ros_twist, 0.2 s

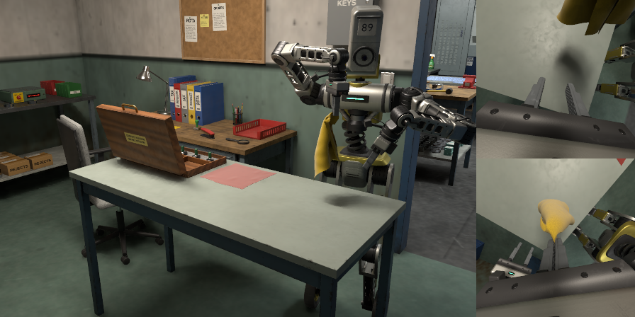R 385 -10 358, 0 1 -100, -79 -61 -1, 2. L 452 142 193, -2 -47 -88, -100 5 0, 40. Base. Camera 1953 413 680, -84 -45 -30, -47 88 -1

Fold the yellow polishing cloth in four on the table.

right_twist: {linear: {x: 0.000, y: 0.000, z: 0.000}, angular: {x: 0.00, y: 0.00, z: 0.00}}
right_gripper: {position: 0.001}
left_twist: {linear: {x: 0.000, y: 0.000, z: 0.000}, angular: {x: 0.00, y: 0.00, z: 0.00}}
left_gripper: {position: 0.040}
cmd_vel: {linear: {x: 0.000, y: 0.000}, angular: {z: 0.00}}
